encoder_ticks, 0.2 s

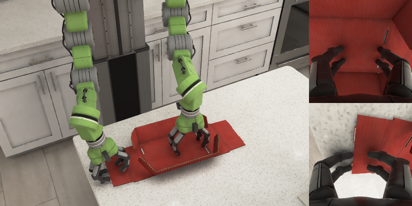R joints 14 -8 41 79 66 -138 -53, 489 -239 5, 11 22 -97, -11 97 20, 30, tips 18 -23 130, 18 23 131, -18 23 131, -18 -29 133. L joints -21 -7 63 47 47 -130 -26, 497 37 17, 0 -1 -100, 6 100 0, 79, tips 18 48 147, 18 -47 146, -18 -48 146, -18 49 146. Torso joints 788. Base. Camera 1230 -398 923, -71 30 -64, 41 91 -3
2206,1953,2513,2945,2804,484,1448,30,18,-23,130,18,23,131,-18,23,131,-18,-29,133,1812,1971,2770,2581,2586,570,1753,79,18,48,147,18,-47,146,-18,-48,146,-18,49,146,788,0,0,2048

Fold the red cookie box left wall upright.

2219,1918,2481,3027,2767,578,1379,30,18,-23,131,18,23,131,-18,23,131,-18,-18,130,1811,1974,2750,2581,2572,587,1743,86,19,48,147,18,-54,147,-18,-48,147,-18,49,148,787,0,0,2048
